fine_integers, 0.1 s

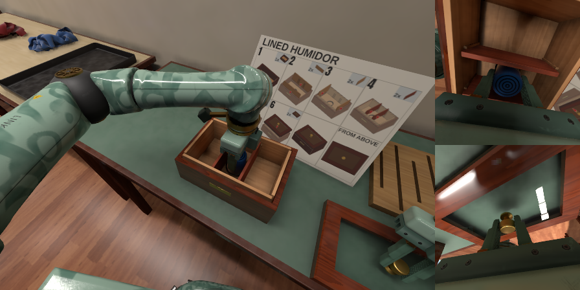R 262 -331 42, -33 24 -91, -58 -82 0, 27. L 449 8 76, 0 0 -100, 94 -34 0, 49. Base. Camera 165 13 469, 63 11 -77, 17 -99 0
26234,-33097,4204,-28163,8920,6028,2703,44893,756,7629,-25739,-18009,-6,4897,0,0,0

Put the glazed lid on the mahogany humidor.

26248,-33035,4164,-28168,8920,6050,1729,44844,724,7881,-25732,-18015,17,3904,4,4,1
